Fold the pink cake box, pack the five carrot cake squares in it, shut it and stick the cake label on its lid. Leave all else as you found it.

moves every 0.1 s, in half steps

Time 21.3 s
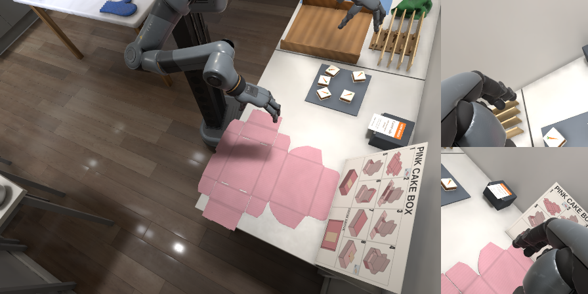C562 R507673364500600501597501477096t517487622i529606624m506607625r482607621e407644412 L602669439499600500403499523096t517513622i529394623m506393625r482393621e567607535

hold
B499500503
B497500510
B494500520
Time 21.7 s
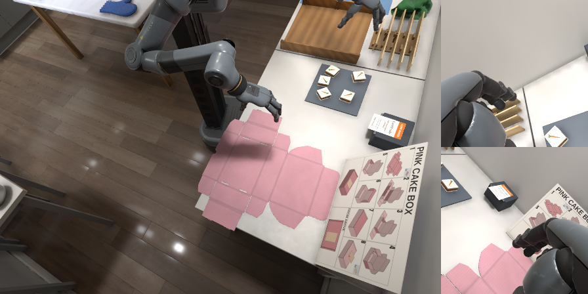C562 R508674364500600501598501479096t517487622i529606624m506607625r482607621e407644411 L603669442499600500402499521096t517513622i529394623m506393625r482393621e566607536

B490500531
R501498503 L500498504 B487500540
B484499549
L498498503 B481499556
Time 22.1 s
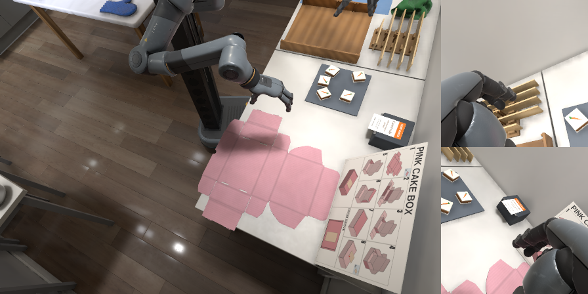C562 R519673373499600501600501492096t517487622i529606624m506607625r482607621e412645406 L602669462499600500400499509096t517513622i529394623m506393625r482393621e556607548

R499500502 B479499562
L497500501 B477499568
B475498574
R499498502 B474498578
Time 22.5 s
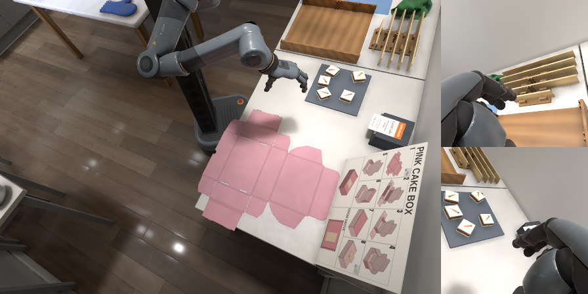C562 R532674389499600501599501513096t517487622i529606624m506607625r482607621e421645400 L595669493499600500401499488096t517513622i529394623m506393625r482393621e533607568

L499498502 B474498579
B473498581
B473498580
B473498580
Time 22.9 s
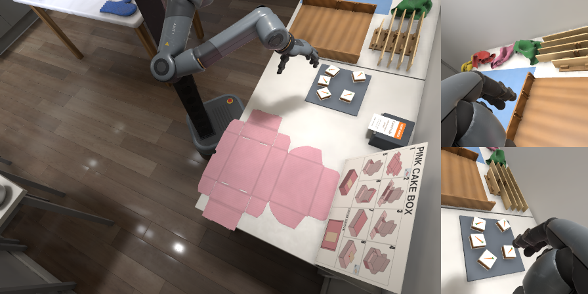C562 R544673411499600501593501536096t517487622i529606624m506607625r482607621e433645394 L580669527499600499407499464096t517513622i529394623m506393625r482393621e501607585

B474498577
B476498573
B477498568
B479498562
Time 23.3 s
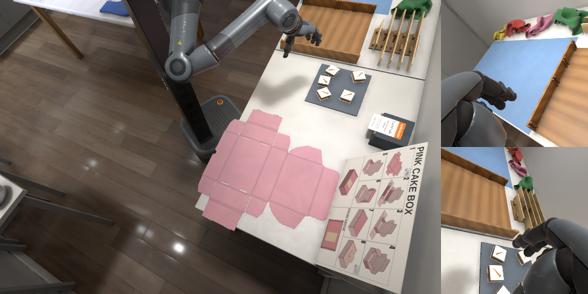C562 R549673433499600500583501556096t517487622i529606624m506607625r482607621e445645392 L559669554500600499417499445096t517513622i529394623m506393625r482393621e469607593

B481498555
B484499545
R501500498 L501500498 B487499537
B490499529
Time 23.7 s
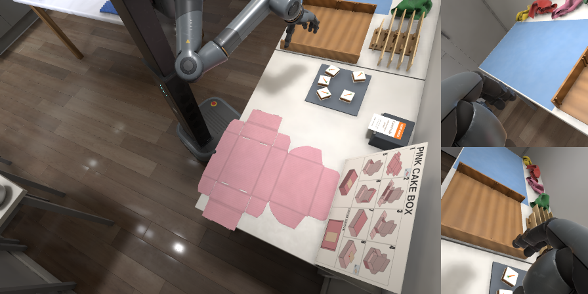C562 R550673446499600500575500566096t517487622i529606623m506607625r482607621e453645392 L543668567500600499425499434096t517513622i529394623m506393625r482393621e447607594

R501502498 B493499522
R501502498 L503502499 B497499511
B497499503
L503500499 B492499500
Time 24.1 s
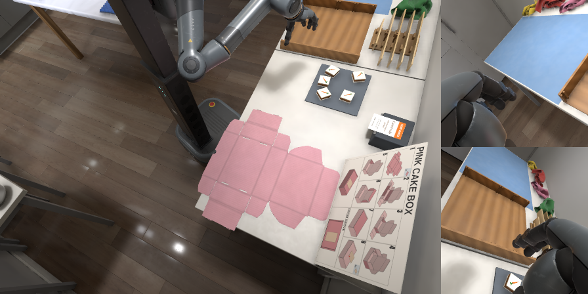C562 R550674449499600500573501569096t517487622i529606623m506607625r482607621e455644392 L540669570500600499427499432096t517513622i529394623m506393625r482393621e441607594

B483499500
L496496495 B473499498
B464500496
B456500494
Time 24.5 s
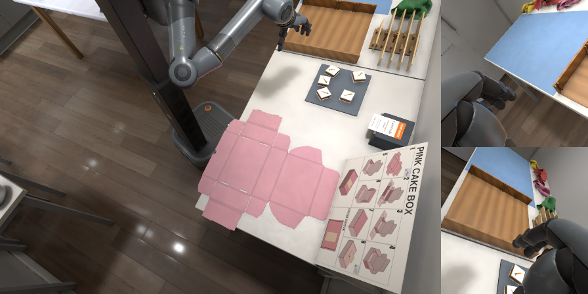C562 R541674441499600500573501569096t517487622i529606623m506607625r482607621e448644385 L530669562499600499427499431096t517513622i529394623m506393625r482393621e433607586

B450500495
B444500496
B438500496
B435500496
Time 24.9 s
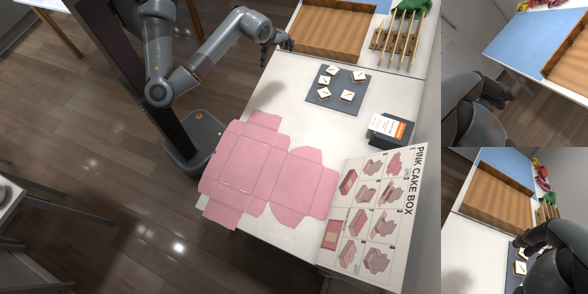C562 R523674423499600500573501569096t517487622i529606623m506607625r482607621e430644368 L512669544499600499427499432096t517513622i529394623m506393625r482393621e416607570

B432500496
B431501496
B430501497
B432501498
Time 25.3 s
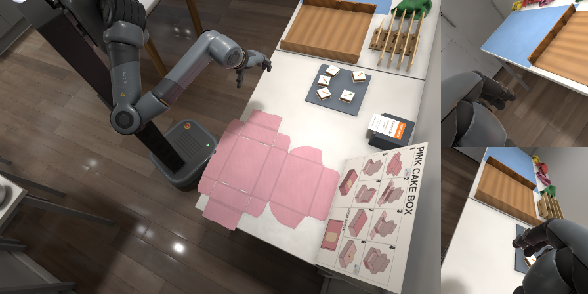C562 R500673401499600500573500568096t517487622i529606623m506607625r482607621e407644348 L490668522500600499427499432096t517513622i529394623m506393625r482393621e394607549

B435501499
B438501499
B444501500
R502500501 B450500501
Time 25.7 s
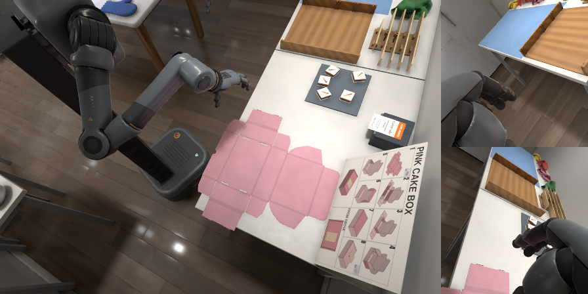C562 R480673383499600500573500568096t517487622i529606623m506607625r482607621e387644329 L471668504500600500426500432096t517513622i529394623m506393625r482393621e375607531

B457500501
B464500500
B473500499
B482500500
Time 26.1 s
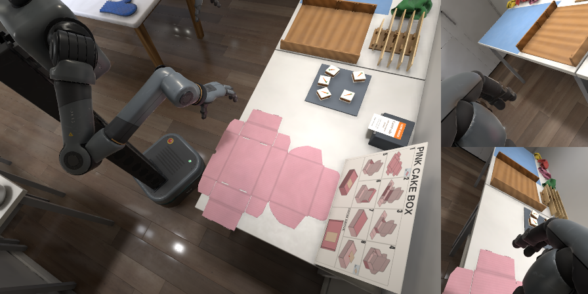C562 R469673373499600501573500568096t517487622i529606623m506607625r482607621e375644318 L460668494500600500426500432096t517513622i529394623m506393625r482393621e363607520

B492500500
B498500498
B502500492
B503500483
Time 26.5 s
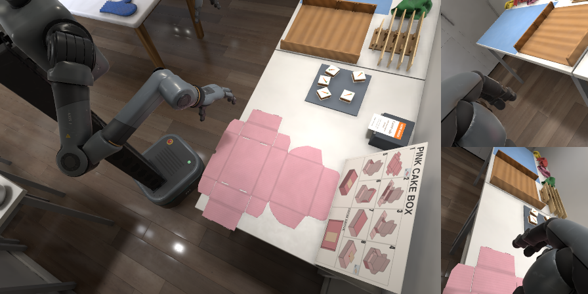C562 R469673371499600500574501567096t517487622i529606623m506607625r482607621e373644317 L461669493500600499426499433096t517513622i529394623m506393625r482393621e363607518

B504500474
R499500495 L499498495 B505500465
L501498494 B506500458
B507500450
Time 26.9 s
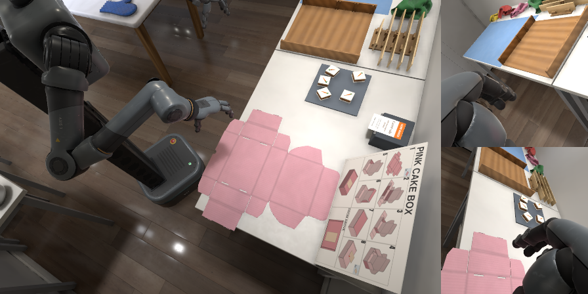C562 R465673357499600500581500558096t517487622i529606623m506607625r482607621e365644315 L472668479500600499418499442096t517513622i529394623m506393625r482393621e375607516

R500500500 B508500444
B509500438
B510500433
B511500427
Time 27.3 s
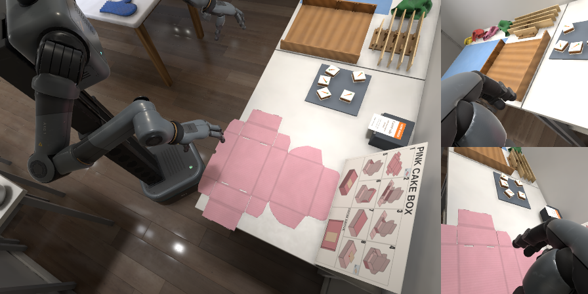C562 R457673336499600501591501541096t517487622i529606623m506607625r482607621e351644313 L487669454499600499409499459096t517513622i529394623m506393625r482393621e398607509

L499500497 B511500422
B512500420
R498500499 B512499418
B512499416
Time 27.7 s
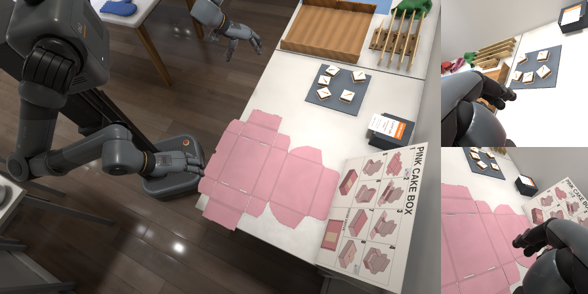C562 R440673312499600501598501518096t517487622i529606623m506607625r482607621e332644315 L498669419499600500402499482096t517513622i529394623m506393625r482393621e424607495

B512499416
L498498499 B512499417
B512499419
R500500500 B512499420
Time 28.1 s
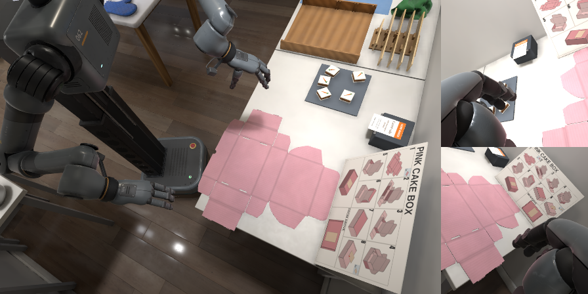C562 R418673292500600501600501494096t517487622i529606623m506607625r482607621e314644322 L500669382499600500400499507096t517513622i529394623m506393625r482393621e447607473

B511499422
B511499426
B510500433
B509500439
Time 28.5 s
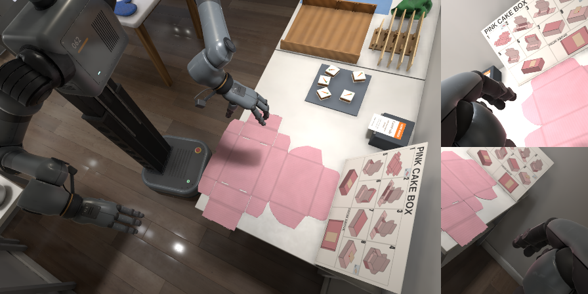C562 R395674280500600501596501473096t517487622i529606623m506607625r482607621e299644332 L494669350499600500404499528096t517513622i529394623m506393625r482393621e463607450

L501500503 B508500444
B508500450
R502500501 L501500503 B506500458
B505500466
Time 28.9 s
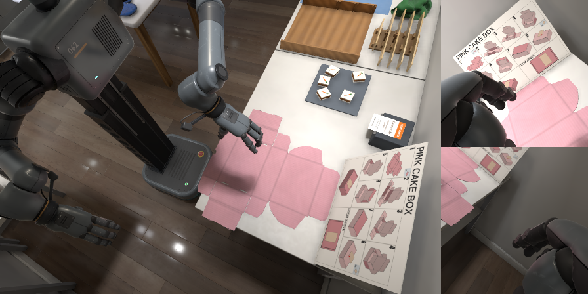C562 R379674274500600501591501459096t517487622i529606623m506607625r482607621e291644340 L487669330499600500409499541096t517513622i529394623m506393625r482393621e470607432

B504500474
L501498503 B503500482
R503498502 L502498504 B501500490
hold
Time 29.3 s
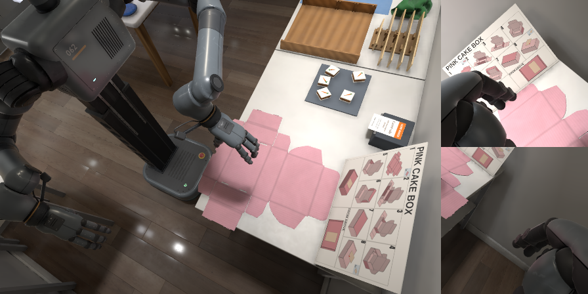C562 R373674273500600501589501455096t517487622i529606623m506607625r482607621e288644344 L484669324499600500411499546096t517513622i529394623m506393625r482393621e473607425

L499500502
hold
hold
L500500500
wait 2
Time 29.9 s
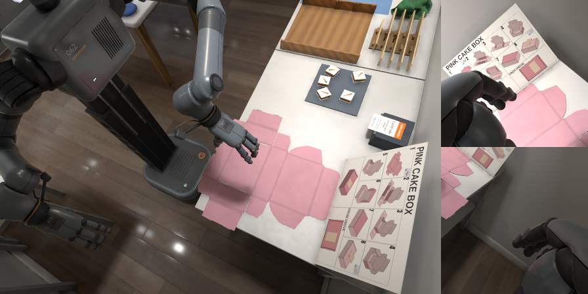C562 R374673273500600501589501455096t517487622i529606623m506607625r482607621e288644343 L484669324499600500411499545096t517513622i529394623m506393625r482393621e473607425

L499500502
L495502501498500503500
L486508501497498510500
L474514501494496518500
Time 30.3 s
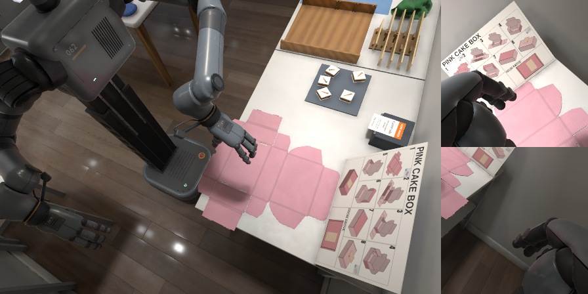C562 R374673273500600501589501455096t517487622i529606623m506607625r482607621e288644343 L482670324494600498411496545096t517513622i529394623m506393625r482393621e473608426

L464518502492494525500
L457518502490492533500e502518513
L448518502488488540500
L438516503487486546500
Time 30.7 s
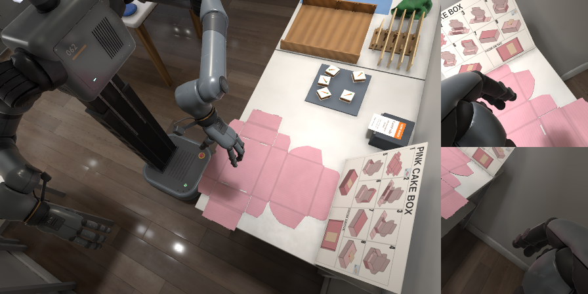C562 R374673273500600501589501455096t517487622i529606623m506607625r482607621e288645343 L470673324469594489411475539096t517513622i529394623m506393625r482393621e473612429

L432510502483482553500e500536528
L427502501483478560500e498538531
L427490501482476566500e496544535
L432478502481472572500e493550540
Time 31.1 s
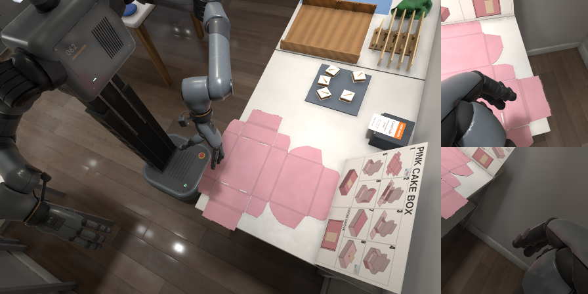C562 R374674273500600501589501455096t517487622i529606623m506607625r482607621e288644343 L453672324434569470425441530096t517513622i529394623m506393625r482393621e473621435

L441466502482468578500e490552545
L452452502485464581500e485552545
L467440504486460587500e482554550
L489432507486458594500e477556554
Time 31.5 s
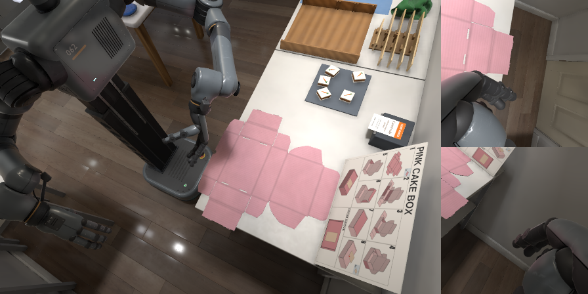C562 R374674273500600501589501455096t517487622i529606623m506607625r482607621e288644343 L444658323419516443466409522096t517513622i529394623m506393625r482393621e470632445

L512428512487456597500e473554558
L538426518489452601500e467552560
L563428523490452603500e463550559
L585434529491450606500e460546560
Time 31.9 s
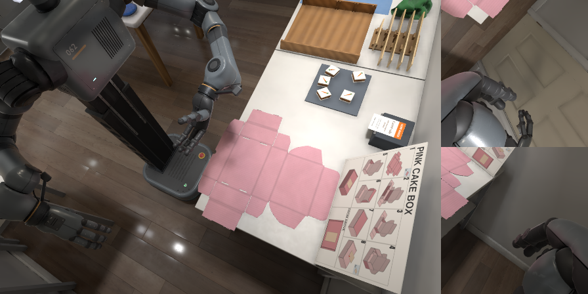C562 R374673273500600501589501455096t517487622i529606623m506607625r482607621e288644343 L455641326455461420530409528096t517513622i529394623m506393625r482393621e464643457

L603442538490450608500e460540560
L620450545492448609500e460532556
L628464550493448610500e463526550
L632480555493450610500e466520545
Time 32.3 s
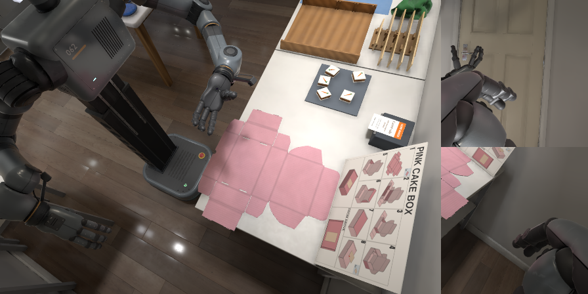C562 R374673273500600501589501455096t517487622i529606623m506607625r482607621e288644343 L484631336527449418573455552096t517513622i529394623m506393625r482393621e456649470

L630496558495450611500e468516542
L621512562498450610500e470512536
L604528564502454608500
L581540564504458600500
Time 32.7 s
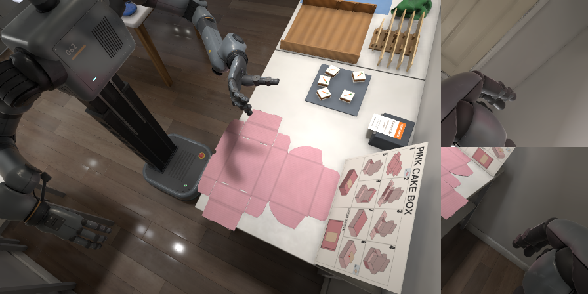C562 R374673273500600501589501455096t517487622i529606623m506607625r482607621e288644343 L510637350578495437563513577096t517513622i529394623m506393625r482393621e451650478

L559546565505462594500e479510520
L539548565508468586500e480510518
L519546562511472581500e482508515
L503542562512474574500e484506511
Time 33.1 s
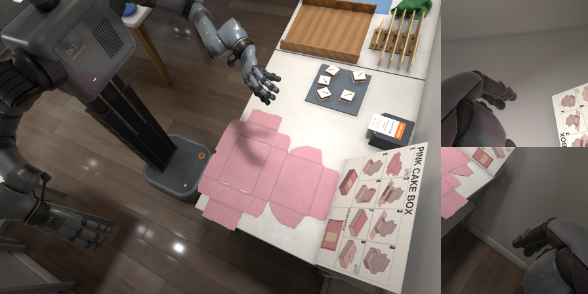C562 R374673273500600501589501455096t517487622i529606623m506607625r482607621e288644343 L517649365576550458526537589096t517513622i529394623m506393625r482393621e447652482

L488538560512480567500e484506511
L475534557512484563500e487506511
L468530555514486559500e488504509
L461526551515490553500e489502510
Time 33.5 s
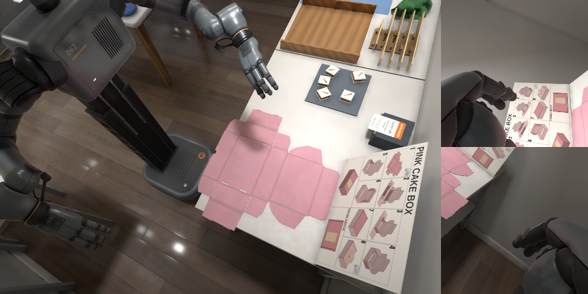C562 R374673273500600501589501455096t517487622i529606623m506607625r482607621e288645343 L510658378549583472498533594096t517513622i529394623m506393625r482393621e443653485

L455518548515492549500e490502508
L452514546514494543500e490502508
L452510542514496539500e490500508
L456508539513498533500e494500506
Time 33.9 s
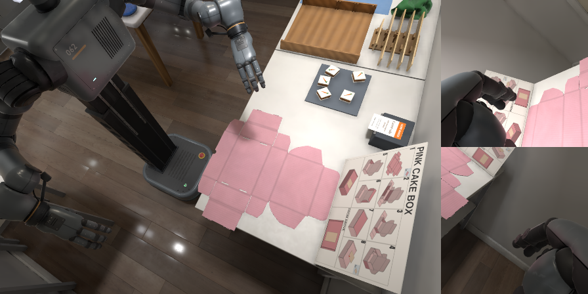C562 R374673273500600501589501455096t517487622i529606623m506607625r482607621e288644343 L499661388521596483486521597096t517513622i529394623m506393625r482393621e441654487

L459504534512500528500e494500506
L464502530511500525500e497500505
L471500525509500519500e498500503
L477500519508502514500e499500502
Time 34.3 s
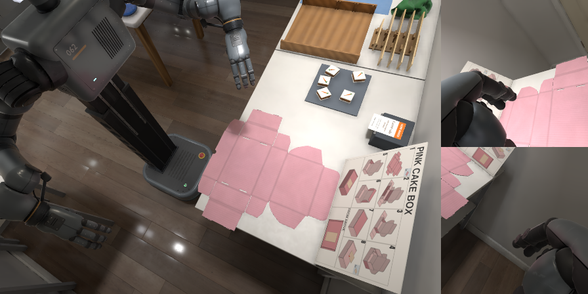C562 R374673273500600501589501455096t517487622i529606623m506607625r482607621e288645343 L490662395505599490484511598096t517513622i529394623m506393625r482393621e439654489

L483498513506502510500
L489498507503500506500
hold
hold
L502500501
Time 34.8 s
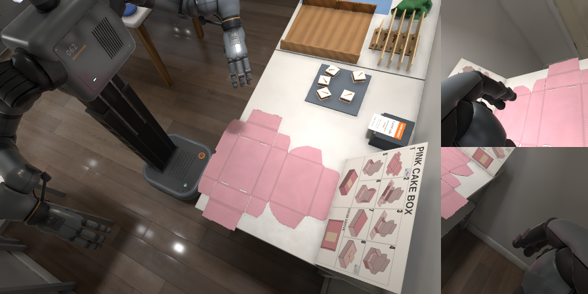C562 R374673273500600501589501455096t517487622i529606623m506607625r482607621e288645343 L488661396501600492484508598096t517513622i529394623m506393625r482393621e439654489

R500504500 L502504501
R500510500e500510500 L500512500e499512497
R500520500e500522500 L500522500e500524496
R500530500e500532500 L500530500e501534498
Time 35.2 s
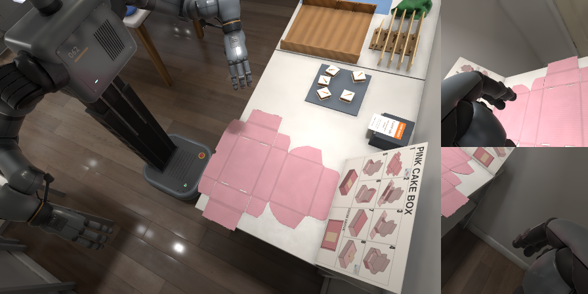C562 R374677273500600501589501455096t517487622i529606623m506607625r482607621e288647343 L488665396501600492484508598096t517513622i529394623m506393625r482393621e439656489

R500540500e500538500 L500538500e501538498
R500548500e501542503 L500546500e500542500
R500552500e501544503 L500552500e497544501
R500546500e500542500 L500548500e500542500
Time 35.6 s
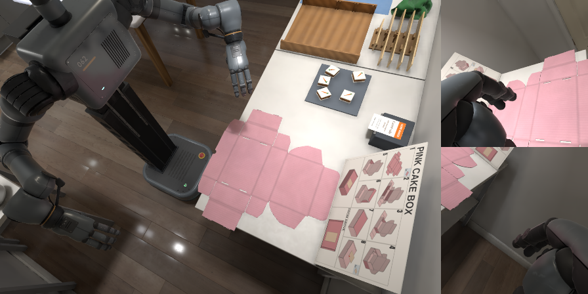C562 R374687273500600501589501455096t517487622i529606623m506607625r482607621e288656344 L488675396501600492484508598096t517513622i529394623m506393625r482393621e438665489

R500544500e500542500 L500544500e500542500
R500542500e500542500 L500542500e500542500
R502540501e500542500 L500542500e500542500
R502538501e500542500 L500540500e501542498
